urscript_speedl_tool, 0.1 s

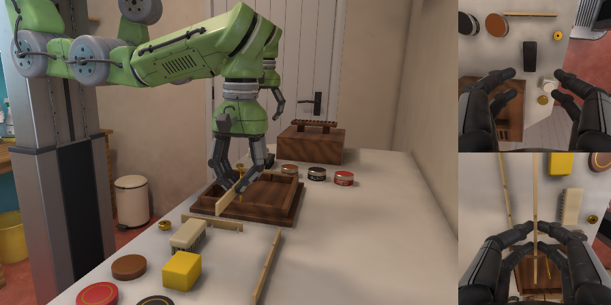R 18 203 540, -1 100 1, -95 -1 32, 0, tips 19 -6 146, 18 10 146, -18 9 147, -18 -7 146. L 121 159 1071, 0 100 0, -95 0 32, 55, tips 18 36 147, 18 -36 146, -18 -36 146, -18 35 147. Base. Camera 333, 0 26 97, 100 0 0

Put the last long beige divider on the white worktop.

speedl(in_tool([0.136, -0.028, 0.106, 0.00, 0.00, 0.00]), a=5) # right
rq_move(255) # right
set_thumb([0.000, 0.000, 0.000]) # right
set_index([0.000, 0.000, 0.000]) # right
set_middle([0.000, 0.000, 0.000]) # right
set_ring([0.000, 0.000, 0.000]) # right
speedl(in_tool([0.000, 0.000, 0.000, 0.00, 0.00, 0.00]), a=5) # left
rq_move(143) # left
set_thumb([0.000, 0.000, 0.000]) # left
set_index([0.000, 0.000, 0.000]) # left
set_middle([0.000, 0.000, 0.000]) # left
set_ring([0.000, 0.000, 0.000]) # left
set_base([0.000, 0.000, 0.00])
